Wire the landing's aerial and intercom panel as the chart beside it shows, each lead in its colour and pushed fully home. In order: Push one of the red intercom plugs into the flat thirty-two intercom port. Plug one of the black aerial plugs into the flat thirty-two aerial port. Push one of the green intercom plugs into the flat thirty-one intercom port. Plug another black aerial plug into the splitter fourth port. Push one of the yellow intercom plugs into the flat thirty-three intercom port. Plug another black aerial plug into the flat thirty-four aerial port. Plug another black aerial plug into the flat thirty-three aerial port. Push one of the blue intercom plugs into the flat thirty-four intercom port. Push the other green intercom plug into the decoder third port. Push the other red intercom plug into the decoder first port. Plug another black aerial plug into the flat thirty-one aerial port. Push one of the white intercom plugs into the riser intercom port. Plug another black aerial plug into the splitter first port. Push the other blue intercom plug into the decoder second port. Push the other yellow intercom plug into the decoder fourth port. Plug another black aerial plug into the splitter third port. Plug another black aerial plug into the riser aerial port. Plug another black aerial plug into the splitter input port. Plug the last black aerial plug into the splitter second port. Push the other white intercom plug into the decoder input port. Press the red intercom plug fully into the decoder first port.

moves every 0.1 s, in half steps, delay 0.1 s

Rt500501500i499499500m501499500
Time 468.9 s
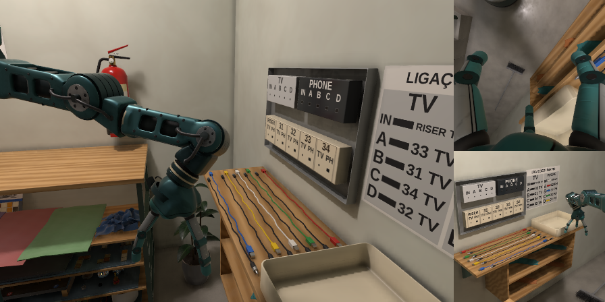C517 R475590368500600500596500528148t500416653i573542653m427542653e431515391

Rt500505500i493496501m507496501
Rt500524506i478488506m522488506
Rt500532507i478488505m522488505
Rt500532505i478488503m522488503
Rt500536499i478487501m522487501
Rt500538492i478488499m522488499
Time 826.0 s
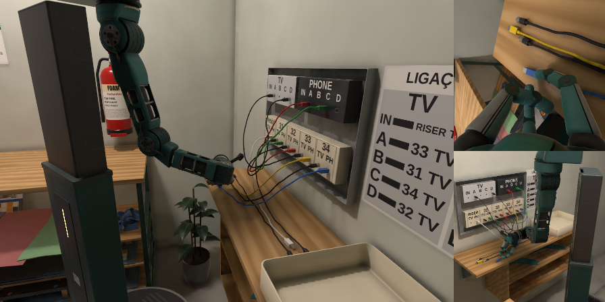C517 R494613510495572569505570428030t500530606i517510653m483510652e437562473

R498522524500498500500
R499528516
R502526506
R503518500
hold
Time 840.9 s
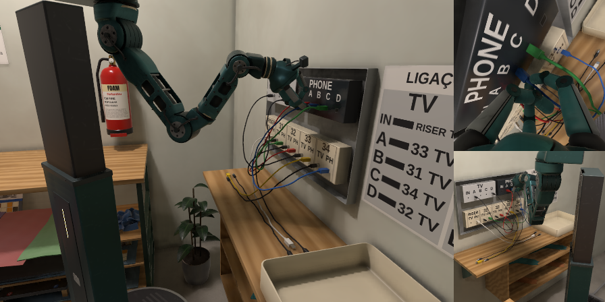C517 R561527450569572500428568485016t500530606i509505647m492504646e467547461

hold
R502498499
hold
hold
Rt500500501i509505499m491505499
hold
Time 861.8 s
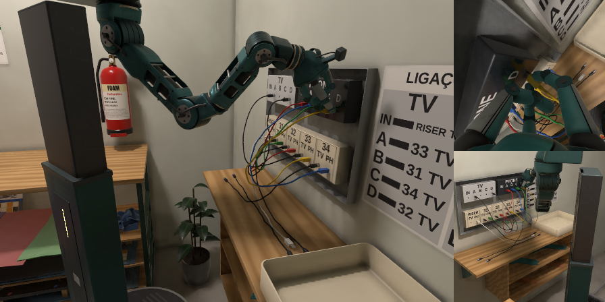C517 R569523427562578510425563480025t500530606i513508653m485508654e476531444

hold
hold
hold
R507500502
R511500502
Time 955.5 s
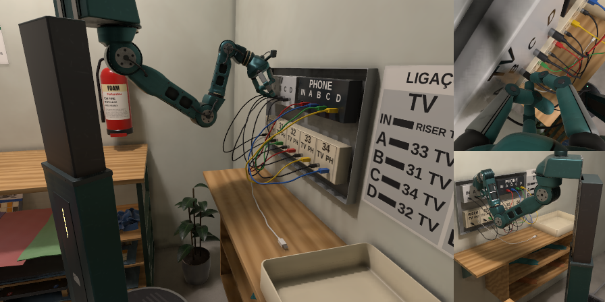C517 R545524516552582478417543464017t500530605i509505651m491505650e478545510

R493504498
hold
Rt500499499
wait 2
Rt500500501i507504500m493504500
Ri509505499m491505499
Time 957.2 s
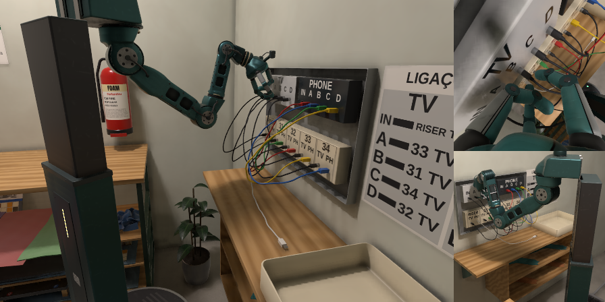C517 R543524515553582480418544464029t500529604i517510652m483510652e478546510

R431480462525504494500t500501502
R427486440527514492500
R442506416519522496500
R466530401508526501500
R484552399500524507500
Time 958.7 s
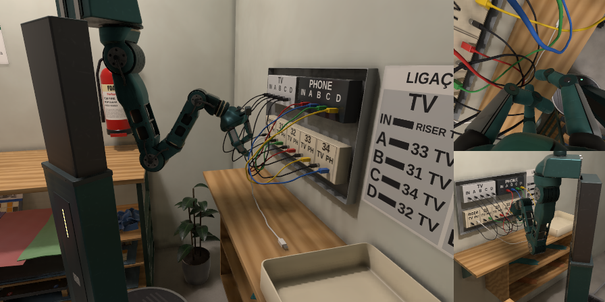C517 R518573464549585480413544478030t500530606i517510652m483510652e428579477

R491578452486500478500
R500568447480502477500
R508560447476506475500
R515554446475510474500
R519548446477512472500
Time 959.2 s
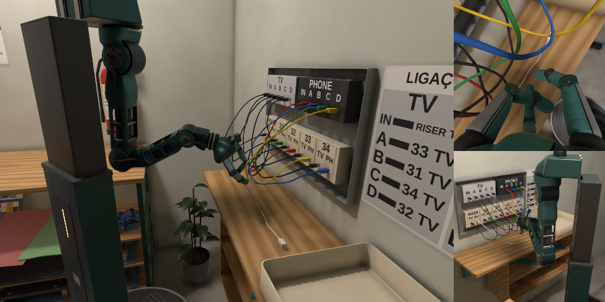C517 R518590450563569464423557472030t500530606i517510652m483510652e406579480

R522546446486516471500
R523546448494522469500
R523546448506528468500
R523544450515532466500
R526542448522536466500
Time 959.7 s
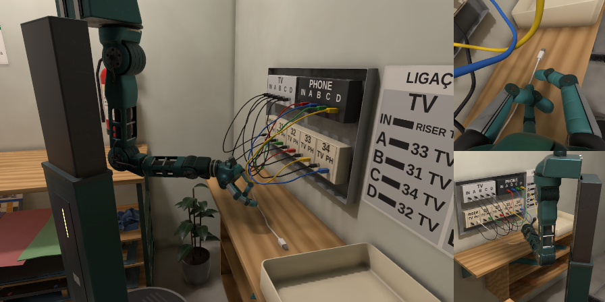C517 R524602436570550449436576486030t500530606i517510652m483510652e409579480

R528544447526540471500
R537542450528542477500
R545536454530544483500
R543526460532544489500
R534518469530540493500
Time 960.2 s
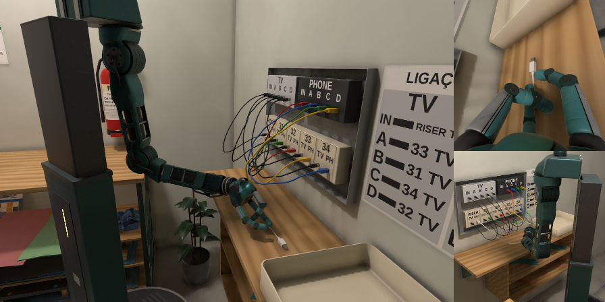C517 R533612423558551437456585528030t500530606i517510652m483510652e430579475

R526510481525530496500
R517506490520522497500
R509504496512512499500
hold
hold
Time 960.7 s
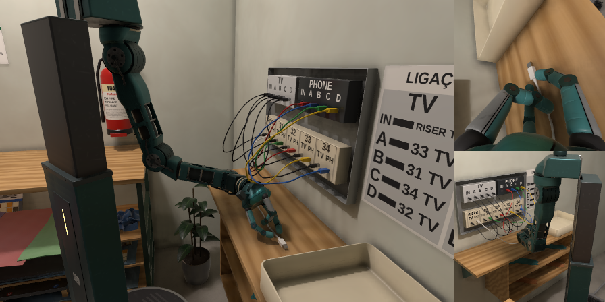C517 R537614420548559436464580547030t500530606i517510652m483510652e440576474

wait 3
R508500491
R516502481501500502500
R520508477
R517516480
R512520489
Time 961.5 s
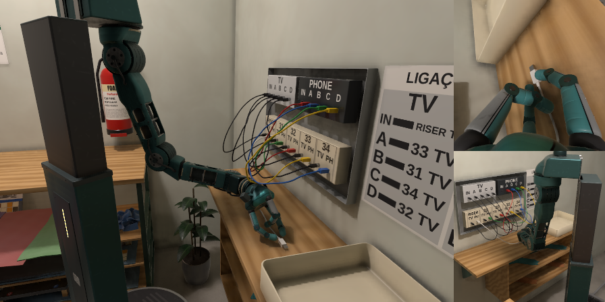C517 R540616416548560436464580548030t500530606i517510652m483510652e445575472

R503522498
R500514500
R498506501502500499500
Ri500500501m499501501
Ri501500502m498501502
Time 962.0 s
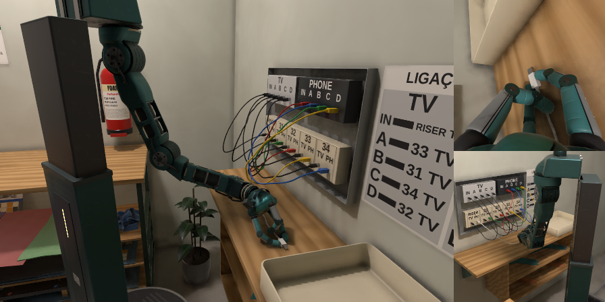C517 R541618415549560436464580548029t500530606i517510652m483510652e447574472

Ri491495500m509495500
Ri488493497m512493497
Ri486492495m514492495
Rm514492494
Rm513493494
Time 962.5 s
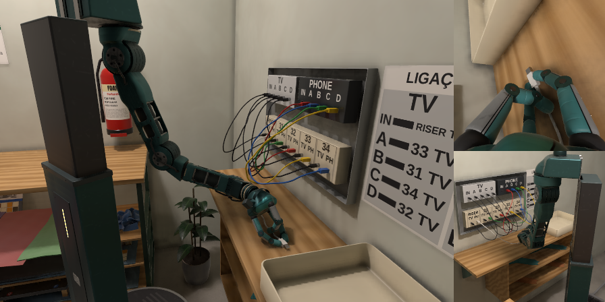C517 R541619415549560436464580548024t500530606i513508654m486508654e447574472

Rm513493494
Rm513493494
hold
hold
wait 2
R499498498
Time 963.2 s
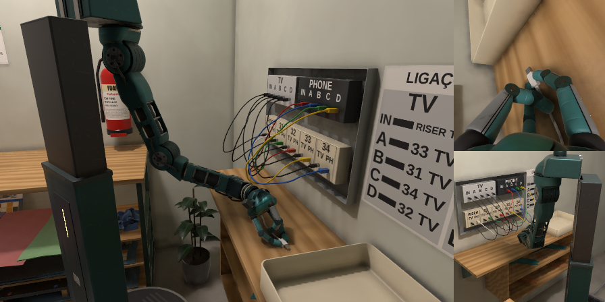C517 R541618415549560436464580548024t500530606i513508654m486508654e447574472

R498490497
R492480496
R486476498
R480476497
R476478495
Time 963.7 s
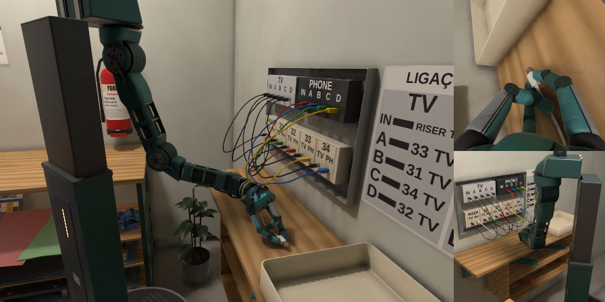C517 R539614415548560437464580548024t500530606i514508654m487508654e442576473

R485486496
hold
hold
hold
R500500500
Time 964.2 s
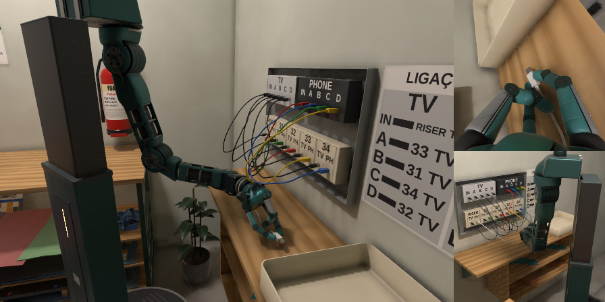C517 R537612414548560436464580548024t500530606i514508654m487508654e440576473

R497500500
R482496493504496495500
R459488486509492488500
R434472479514488479500
R420454473520484470500
R416432475522480463500
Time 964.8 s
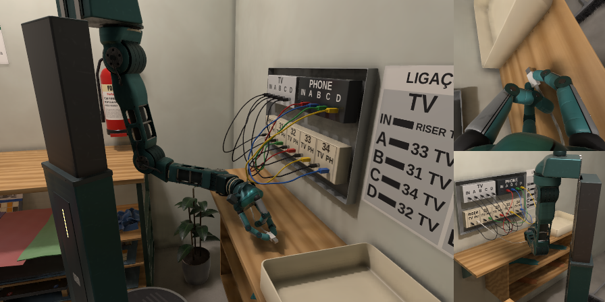C517 R527609411559559445469579552024t500530606i514508654m487508654e424579475

R420414480520478460500
R433402490516476461500
R443396500511474462500
R458390514506472465500
R470386523500470470500
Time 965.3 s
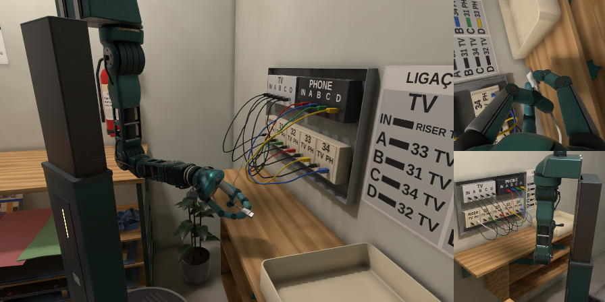C517 R509584409586541469484579560024t500530606i514508654m487508654e411579485

R478388531496468475500
R484392539492468479500
R494396552488466484500
R504398565484462489500
R514406572481458494500
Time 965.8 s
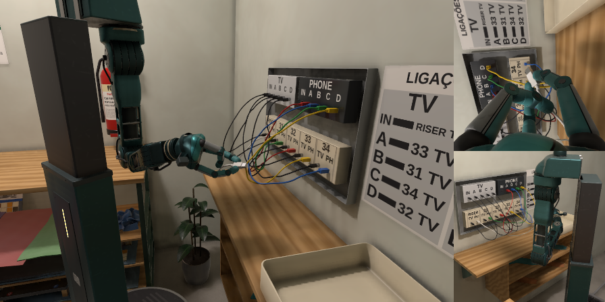C517 R506555421597522495483585550024t500530606i514508654m487508654e414579484

R520412577479456498500
R527422582476456501500
R535432586472458503500
R543442588470458507500
R550450587467460510500
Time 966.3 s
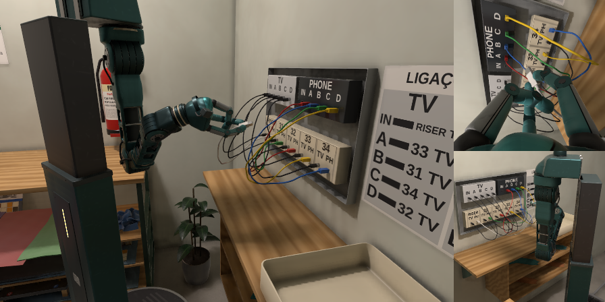C517 R512534443593526527468593520024t500530606i514508654m487508654e425579469

R562456586467464512500
R574462585465468516500
R588468577464474519500
R599476566467482522500
R603482548472490523500
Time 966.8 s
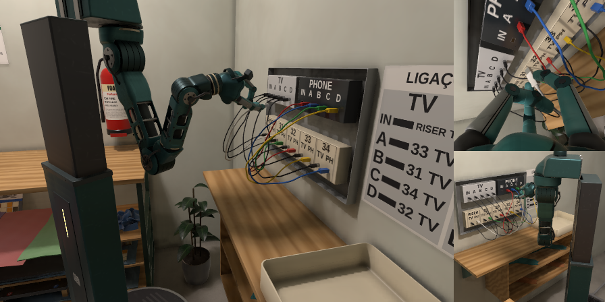C517 R531525465577550540454587481024t500530606i514508654m487508654e455568456

R599488528477498522500
R584492515483502520500
R563494508488504517500
R537496502
hold
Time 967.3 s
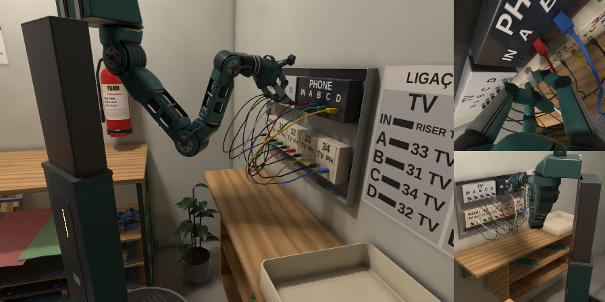C517 R552523470565569531439572467024t500530606i514508654m487508654e475554457

R503500500
hold
hold
R504502502
R508502504503502498500
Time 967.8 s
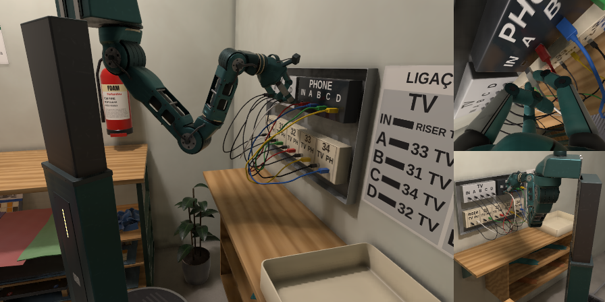C517 R553523470566569531439572467024t500530606i514508654m487508654e475554457

R511502504506502498500
R510502503506502498500
R508500501
R507500502
R510498503
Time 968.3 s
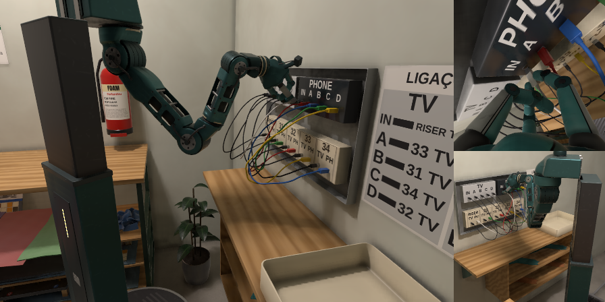C517 R555524471567567532440574470024t500530606i514508654m487508654e474555458

R510498503
R508500501
R510500503
hold
hold
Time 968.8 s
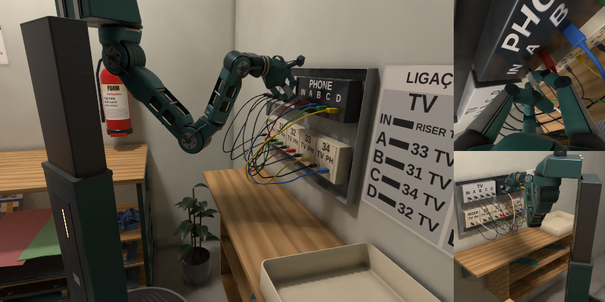C517 R557523472567567532440574470024t500530606i514508654m487508654e476554459

R506502501
hold
hold
R507502502
R511502504
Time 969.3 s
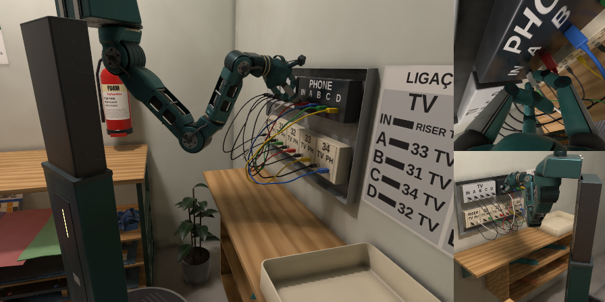C517 R558523472567567532440574470024t500530606i514508654m487508654e476554459

R514502505
R515504504
R515504504502500499500
hold
hold
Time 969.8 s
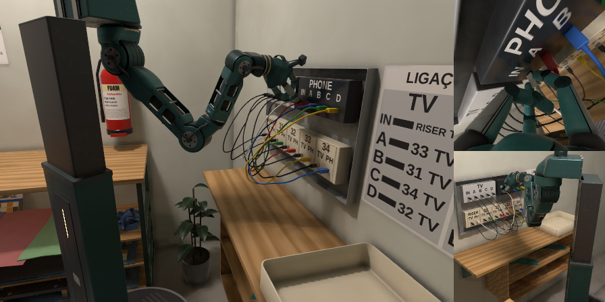C517 R558523472567567532440574471024t500530606i513508654m487508654e476554459

hold
Ri504503500m496503500
Ri507504500m493504500
Ri510506500m491505500
Ri511506501m493504500
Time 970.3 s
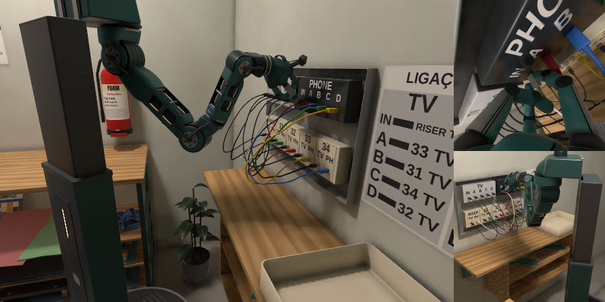C517 R559523472567566533440575471029t500530606i515509653m482510654e476554459

Ri511506502m500500501
Ri510506504m504498500
Ri504503504m505497500
Ri499499503
Ri495497502m502499500
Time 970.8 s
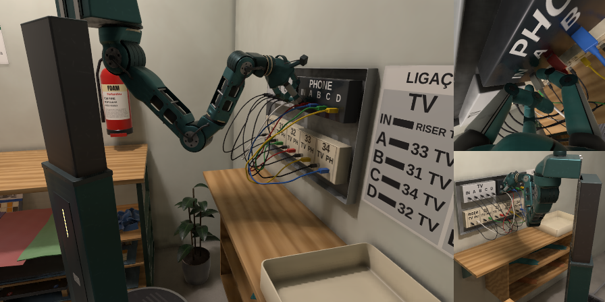C517 R560523473567566533441575471032t500530606i520511655m482510654e476554459

Ri494497500
Ri495497499
Ri497498497
Ri502501497
Ri508504498m502499499
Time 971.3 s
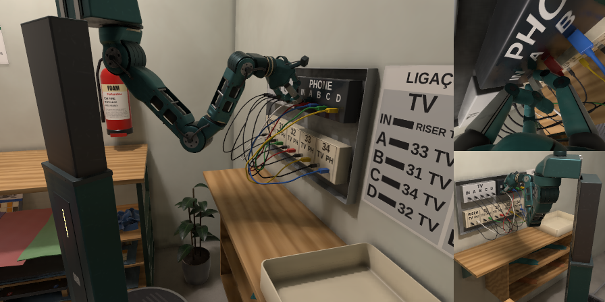C517 R560524472567566533440575471027t500530606i513508654m483510654e476554459

Ri509505498
R497502500i511506500
R488504494i511507503m500500501
R474508489i508504505m499500501
R470514487i500500503
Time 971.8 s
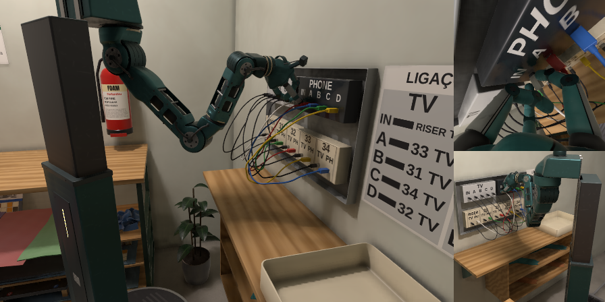C517 R558524473567566533440575471030t500530606i519511652m484509654e475555459

R473516490i494496502
R482514496i496497500m499501499
Ri499499498m498501498
hold
Rm498501499
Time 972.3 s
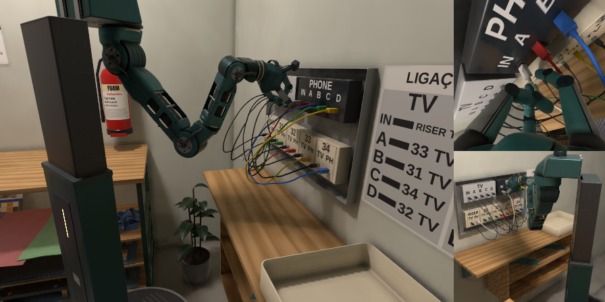C517 R553527471567566533440575471030t500530606i517510654m483510653e471558459

R500500500i493496499m507496500
Ri482489489m518489489
Ri482489489m518489489
Ri482490488m518490488
Ri483490487m517490487
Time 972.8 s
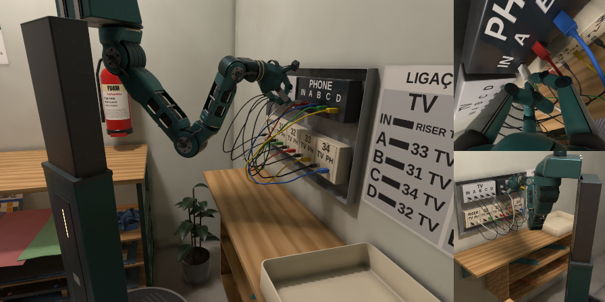C517 R553527471567567533440575471016t500530606i509505648m492505648e471558459

hold
hold
Rt500499498
hold
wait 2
R506502505
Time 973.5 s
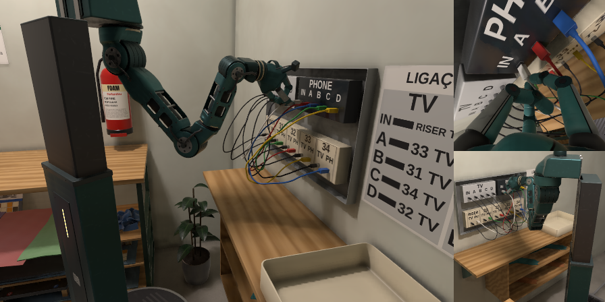C517 R553527471567567532440575471015t500529604i508505648m492504648e471558459

R515506506
R519506508
R523504510t500501502
R524502512
R523502510t500500499
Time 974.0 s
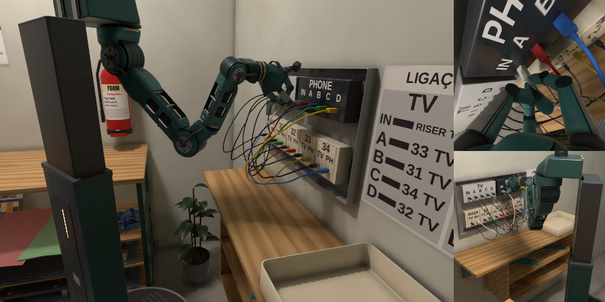C517 R555527471567567532440575471015t500529606i508505647m492504647e472557459

R523502510
R524502512
hold
hold
R525502514
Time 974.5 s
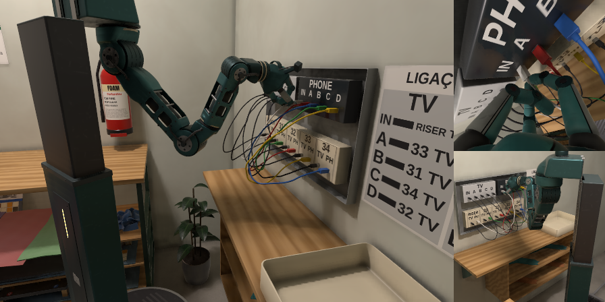C517 R555527471567567532439574471015t500529604i508505647m492504647e473557460

hold
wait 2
R516502511
R510500510
R503500508
R499498506
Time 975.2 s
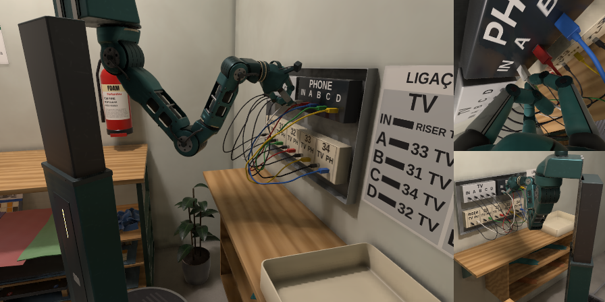C517 R555527471567567532440574471015t500529604i508505647m492504647e472557459

hold
Rt500500501
hold
Rt500501502
Ri500500499m500500499
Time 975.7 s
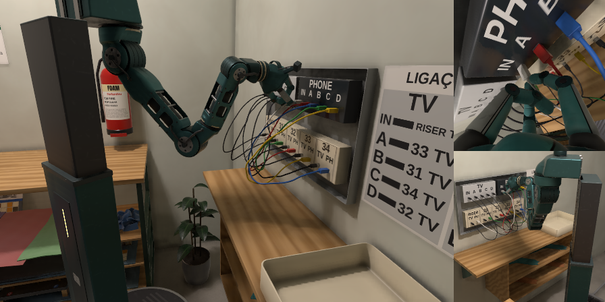C517 R555527471567567532440575471015t500529605i508505647m492504647e472558459

Ri509505499m491505499
hold
Rt500499499i509505498m491505499
Rt500499498i508504502m494503503
Ri502501504m499500504
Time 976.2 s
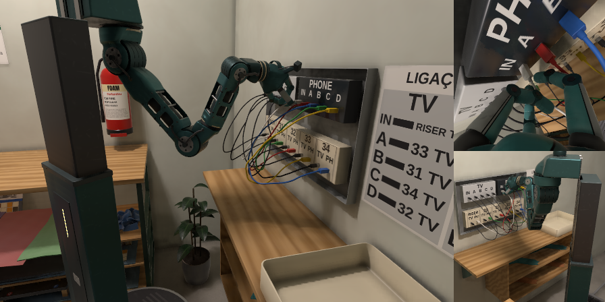C517 R555527472567566533440575471029t500529605i517510645m483510646e472557459

Ri496498503m503498503
Rt500500501i495497503m503498503
Ri498499503
Rt500500501i501500503m500500502
Rt500500501
Ri500500501
